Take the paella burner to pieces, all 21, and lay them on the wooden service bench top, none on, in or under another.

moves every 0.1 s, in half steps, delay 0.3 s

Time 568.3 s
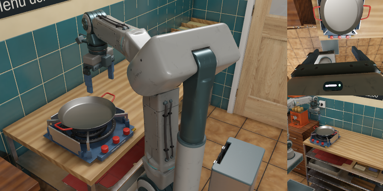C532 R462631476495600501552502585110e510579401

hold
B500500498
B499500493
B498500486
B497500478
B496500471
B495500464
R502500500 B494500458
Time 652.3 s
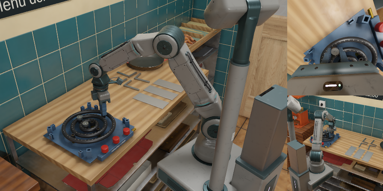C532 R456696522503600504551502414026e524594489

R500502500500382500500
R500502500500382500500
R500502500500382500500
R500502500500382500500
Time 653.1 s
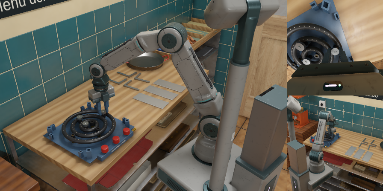C532 R454696524495600502565502576026e529594501

R500502502500382500500e511508535
R500502500500382500500
R500502500500382500500
R502502500500382500500
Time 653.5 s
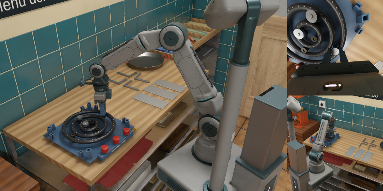C532 R453696523495600497481502598024e531595507

R500502500500382500500
R500502500500382500500
R500502500500382500500
R502502502500382500500
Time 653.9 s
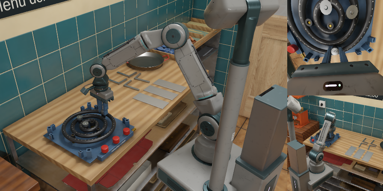C532 R453696522499600495418502557024e533597512

R502500502500382500500
R502502500500382500500
R500502500500382500500
R500502500500386500500e507530547
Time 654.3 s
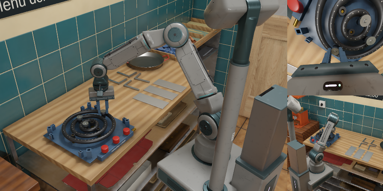C532 R454696521503600496404502471024e535599520

R500502500500390500500
R500502500500418500500
R500502500500462500500
hold
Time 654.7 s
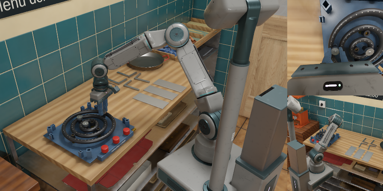C532 R456696521505600500471502404024e537606531

hold
R500502500500500500515
R500502500500500500512
hold
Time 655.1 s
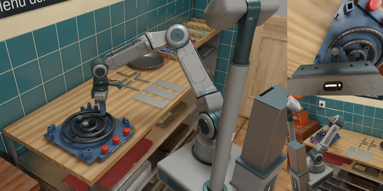C532 R456696522505600502498502400024e537607533

R500500500
R500500500500508500500
R500500500500550500500
R500498500500594500500
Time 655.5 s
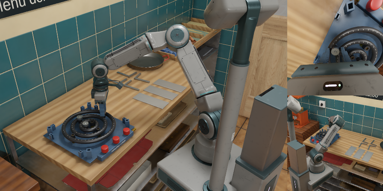C532 R456696522505600502498502400036e537607533

R500498500500614500500
R500500500500618500500
R500500500500618500500
R500498500500618500500
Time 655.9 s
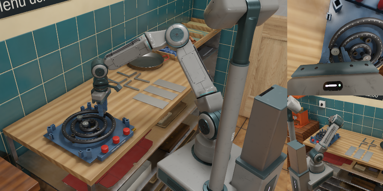C532 R456696521505600500463502407036e537605529

R502498500500618500500
R502500500500616500500
R500500500500616500500
R500500500500618500500
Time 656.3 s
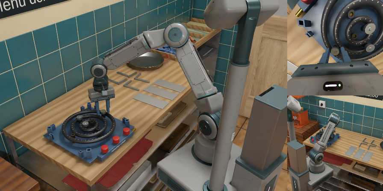C532 R454696521503600496404502471036e535600520

R500500500500618500500
R500500500500618500500
R500500500500618500500
R502498500500618500500
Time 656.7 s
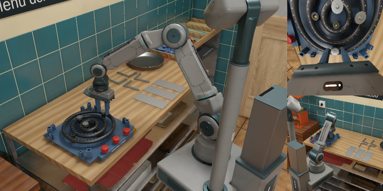C532 R453696522498600495418502556036e533597512

R502498500500616500500
R500500500500616500500
R500500500498618500500
R500500500500618500500
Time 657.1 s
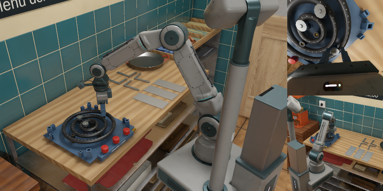C532 R454696524495600499504502600036e530595504

R500500500500618500500
R500500498500618500500
R500498500500618500500
R500498500500618500500
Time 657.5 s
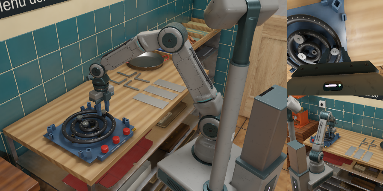C532 R455696524496600503580502560036e528594498

R500500500500616500500
R500500502500616500500
R500500502500618500500
R500500500500618500500
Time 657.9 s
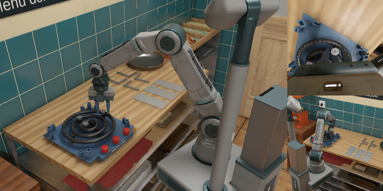C532 R456696524500600505597502475036e526594493

R500500498500618500500e494500481
R502500500500616500500
R502500502500606500500
R500500500500588500484
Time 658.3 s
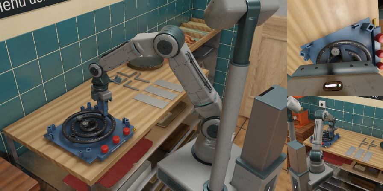C532 R456696523503600504551502414036e524594489

R498500498500552500500
R500500500500518500500
hold
R500500500500492500500
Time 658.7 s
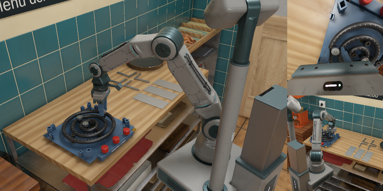C532 R456696521505600500475501403026e523595485

R500500502500456500500
R500500502500416500500
R500500502500394500500
R502500500500386500500
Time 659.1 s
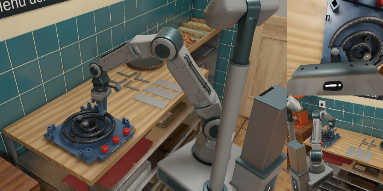C532 R456696521505600500469501405025e522595485

R502502502500382500500
R502502502500382500500
R502502502500382500500
R502502502500382500500
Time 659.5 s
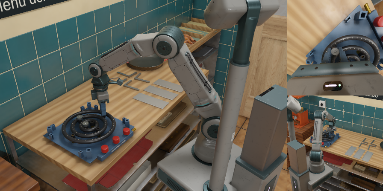C532 R456696522503600504551502414024e525594490

R502500502500382500500
R502500500500382500500
R500500502500382500500
R500502502500382500500
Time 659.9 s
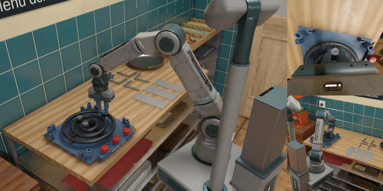C532 R456696524499600505599502486024e527594495

R500502502500382500500
R500502502500382500500
R500500502500384500500
R500500502500384500500
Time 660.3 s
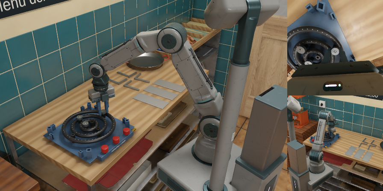C532 R455696524496600503580502560024e528594499

R500500502500382500500
R500500502500382500500
R500500500500382500500e511510535
R500500500500382500500
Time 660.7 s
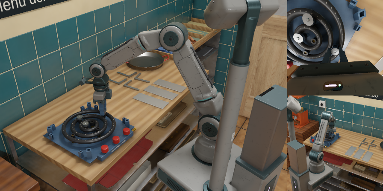C532 R453696523495600498493502600024e531595506

R500500500500382500500
R500500500500382500500
R500500500500382500500
R500500500500382500500
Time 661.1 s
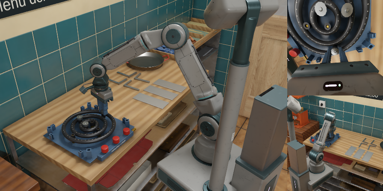C532 R453696522499600495417502556024e533597513

R500500500500382500500
R500500500500382500500
R500500500500382500500
R500500500500384500500
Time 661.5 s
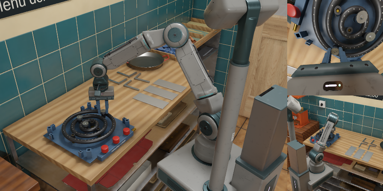C532 R454696521503600496404502471024e535600521

R502500500500388500500
R502500500500400500500
R502500500500440500500
R502500500500480500500
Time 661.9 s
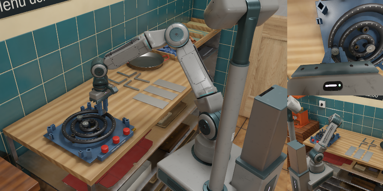C532 R455696521505600500462502408024e537605529

hold
hold
R502500500500500500514
R502500500500500500512
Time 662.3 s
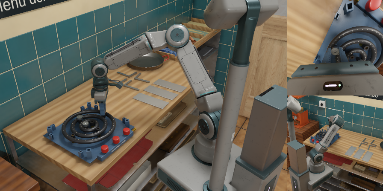C532 R456696522505600502498502400024e537607532

hold
hold
R500500500500528500500
R500500500500574500500
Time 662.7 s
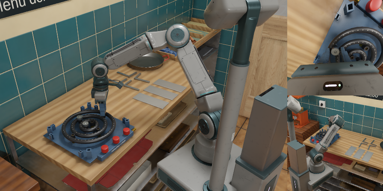C532 R456696522505600502499502400036e537606532

R500500498500606500500
R500500498500618500500e493478467
R500500500500618500500
R500500500500618500500
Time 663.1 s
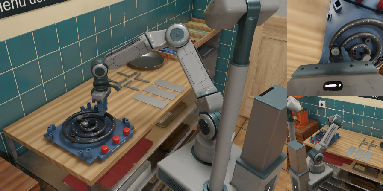C532 R456696521505600500463502407036e537605529

R500498500500618500500
R500498500500618500500
R500500500500618500500
R500500500500618500500
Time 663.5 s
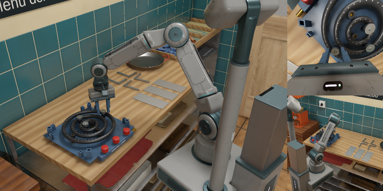C532 R454696521503600495402502482036e535599519

R500500500500616500500
R502500500500616500500
R500498500500618500500
R500498500500618500500
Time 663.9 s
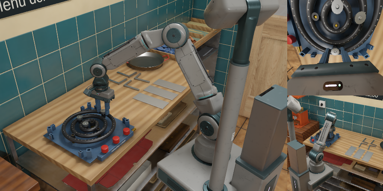C532 R453696522498600495418502557036e533597513

R500500500500618500500
R500500500500618500500
R500500500500618500500
R500500500500618500500
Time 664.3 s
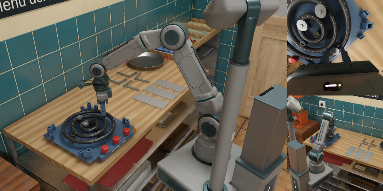C532 R454696524495600499504502600036e531595505

R500500500500616500500
R500498500500616500500
R500498500500618500500
R500500500500618500500
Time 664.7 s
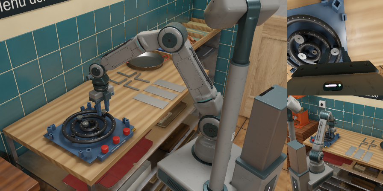C532 R455696524495600503573502568036e529594500

R500500500500618500500
R500500500500618500500
R502500500500618500500
R502500500500618500500
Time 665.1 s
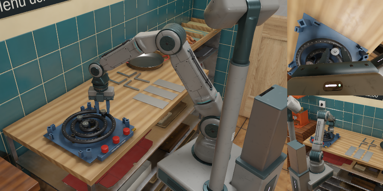C532 R456696524500600505597501475036e526594494

R500500500500616500500
R500500500500616500500
R500500500502612500500
R500500500502600500500e496502483
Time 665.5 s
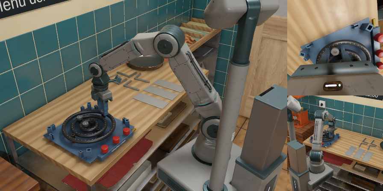C532 R456695522504600504551501414036e525594490

R500500500500572500485
R500500502500534500500
hold
hold
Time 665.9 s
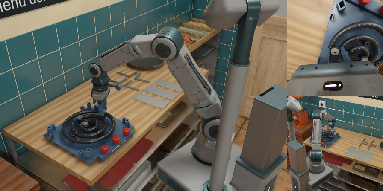C532 R456696521505600500471502404034e523595485

R500500502500476500500
R500500502500434500500
R500500502500402500500
R500500502500388500500
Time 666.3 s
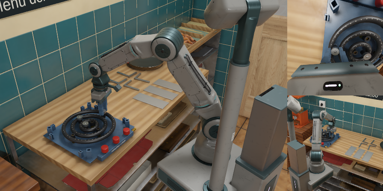C532 R456696521505600500469502405026e523595485

R500500500500384500500
R500500500500382500500
R500500500500382500500
R500500500500382500500
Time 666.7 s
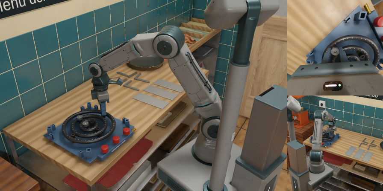C532 R456695522504600504551502414026e525594490

R500500500500382500500
R500500500500382500500
R500500500500382500500
R500500500500382500500
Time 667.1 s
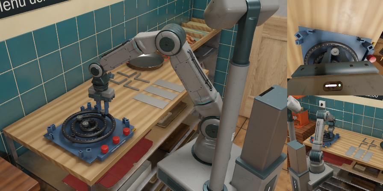C532 R456695524499600506599502486026e527594495

R500500500500382500500
R500500500500382500500
R500500500500382500500
R502502500500382500500
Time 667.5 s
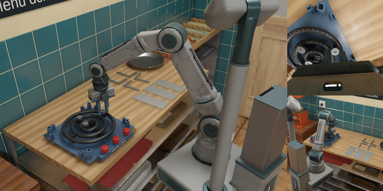C532 R455695524495600503580502560026e528594499

R502502500500382500500
R502502500500382498500
R502502500500382498500
R502502500500382500500
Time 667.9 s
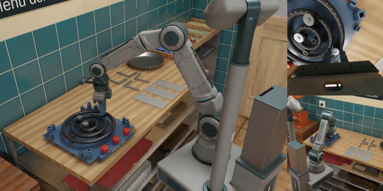C532 R453695523494600498492502600026e531595505

R502502500500382500500e510510537
R502502500500382500500
R502502500500384500500
R502502500500384500500
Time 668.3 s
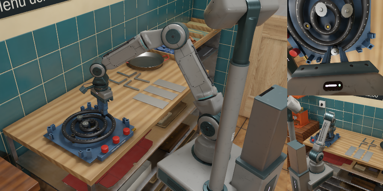C532 R453695522499600495417502556026e533596512

R502502500500382500500
R502502500500382500500
R502502500500382500500
R502502500500382500500
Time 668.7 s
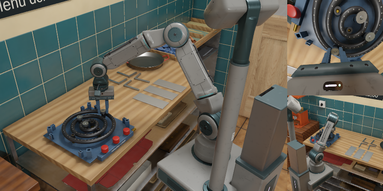C532 R454695521503600496404502471026e535599520

R502502500500386500500
R502502500500390500500
R502498500500418498500
R500496500500462498500
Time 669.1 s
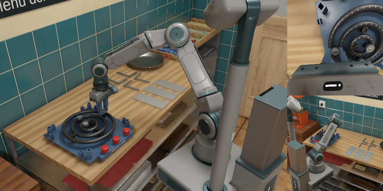C532 R456695521505600500462502408026e537604528

R500494500
hold
hold
hold
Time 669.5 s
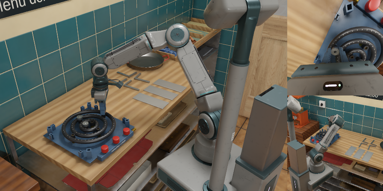C532 R456695522505600502498502400026e537606531

hold
hold
R500500498
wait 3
R500474500
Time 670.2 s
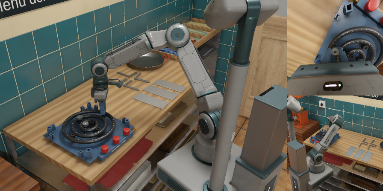C532 R456694521505600502498502400026e537606531

R502448502500502500500
R511444513500512500500
R521456530500526500500
R538474548500552500500
R551492557500578500500
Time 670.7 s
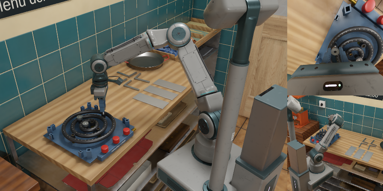C532 R457687522505600502496502400026e540603529

R554506562500592500500
R552516561500596500500
R550522561500598500500
R551526559500598500500
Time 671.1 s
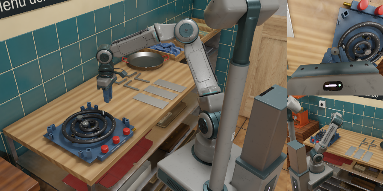C532 R465683532505600499452502412026e549597525

R549530559500600500500
R547534557500600500500
R543540556500598500500
R541546552500596498500
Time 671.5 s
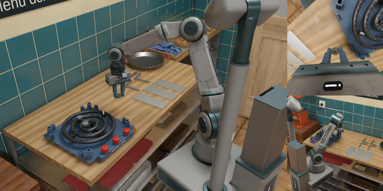C532 R474687544504600496409502459026e552594523

R540556548500586498500e496512518
R538564542502568500500
R525562529502540500500
R511554511500514500500
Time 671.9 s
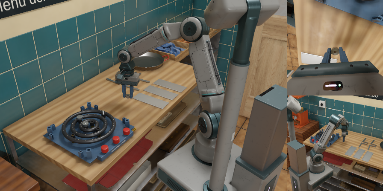C532 R483698558500600494409502540026e552595524

R502532502500502500500
R500510500500500500515
R500498500500500500512
hold
